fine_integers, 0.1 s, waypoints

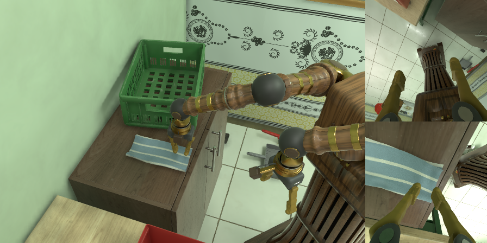R 527 -369 58, 1 -1 -100, -76 65 -1, 26. L 414 14 232, 0 0 -100, 0 -100 0, 100. Camera 860 368 1048, -29 -63 -72, -90 43 -1
52697,-36937,5758,-13125,28530,-228,2567,41394,1356,23193,-31373,4,27,10000

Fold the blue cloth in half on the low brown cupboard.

52308,-36652,5754,-12500,28816,-46,2567,41403,1392,23142,-31382,5,7,10000
